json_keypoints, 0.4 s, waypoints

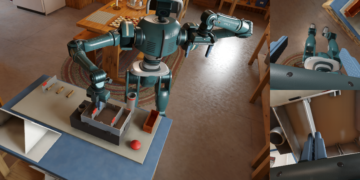R 459 -392 182, 0 0 -100, 50 87 0, 2. L 317 149 419, 0 0 -100, 0 -100 0, 110. Base. Camera 1257 -388 1000, -74 17 -65, 14 99 9
{"right": {"points": [459.5, -391.8, 301.7, 453.4, -401.1, 181.8, 464.4, -382.0, 181.7]}, "left": {"points": [316.9, 148.7, 538.5, 316.9, 83.7, 418.5, 316.8, 213.7, 418.5]}, "base": [0.0, 0.0, 0.000]}

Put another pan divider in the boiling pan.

{"right": {"points": [459.6, -391.8, 291.7, 454.0, -400.2, 171.7, 464.1, -382.8, 171.7]}, "left": {"points": [316.8, 148.8, 538.5, 316.8, 83.8, 418.5, 316.8, 213.8, 418.5]}, "base": [-0.1, 0.1, 0.000]}
